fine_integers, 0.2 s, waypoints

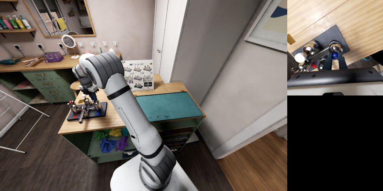R 632 157 144, -1 0 -100, -74 -67 1, 17. Base. Head -31 43. Camera -5 107 657, 63 -38 -68, -51 -86 0
63172,15742,14443,28667,-12645,-161,1691,0,0,0,-5390,7447

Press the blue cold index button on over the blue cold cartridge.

63202,15747,14423,28670,-12648,-167,901,-12,-6,0,-5372,7446
